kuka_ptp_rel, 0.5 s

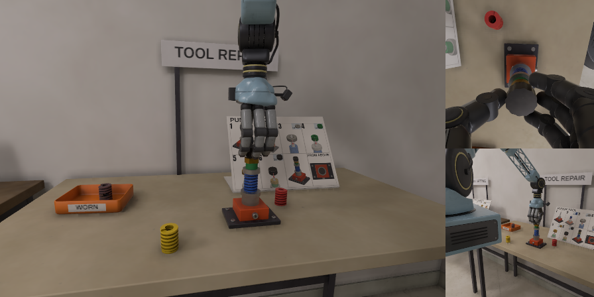R joints -53 55 -35 92 40 46 165, 693 361 1019, 0 0 -100, -96 -28 0, 41, tips 0 -31 176, 30 20 176, 0 34 179, -30 18 176. Torso joints 689. Camera 90 371 1124, 98 11 -18, 11 -99 1

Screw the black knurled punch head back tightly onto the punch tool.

PTP_REL {A1 5.76, A2 -2.67, A3 9.12, A4 -0.06, A5 -10.43, A6 -3.38, A7 -34.73}
GRIP(56.9)
SET_thumb({thumb_x 0.0, thumb_y -10.6, thumb_z -0.4})
SET_index({index_x 0.0, index_y 13.0, index_z 1.6})
SET_middle({middle_x 0.0, middle_y 7.4, middle_z -0.9})
SET_ring({ring_x 0.0, ring_y 15.1, ring_z 1.5})
